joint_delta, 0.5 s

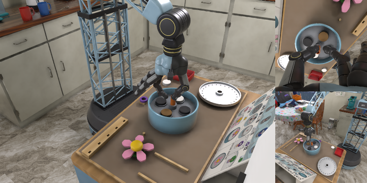R joints 57 83 54 74 109 -59 -23, 761 -377 151, 0 0 -100, -85 -53 0, 10, tips 0 -18 176, 30 123 158, 0 16 178, -30 123 158. Torso joints 781. Camera 1179 -950 666, -59 57 -58, 71 70 -4

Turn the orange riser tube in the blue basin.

R496524498456502498467514t500492500i500501499m500509500r500502499
